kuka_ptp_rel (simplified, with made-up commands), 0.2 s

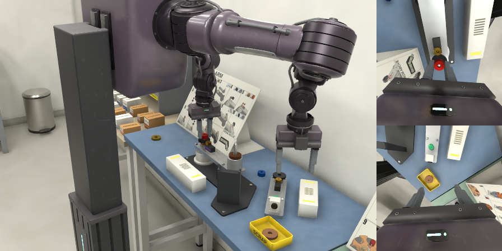R joints 97 80 -121 123 -68 -12 -101, 335 -333 207, 0 0 -100, 79 -62 0, 77. L joints 86 31 -126 105 -53 -12 -129, 385 139 119, 0 0 -100, -95 32 0, 25. Torso joints 921. Base. Camera -475 -977 772, 53 75 -40, 82 -58 -1

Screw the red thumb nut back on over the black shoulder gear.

R: PTP_REL {A1 0.09, A2 0.02, A3 0.04, A4 0.02, A5 -0.11, A6 0.07, A7 0.02}
L: PTP_REL {A1 1.91, A2 -1.61, A3 -2.53, A4 0.23, A5 1.55, A6 0.83, A7 -21.12}
L: GRIP(0.0)
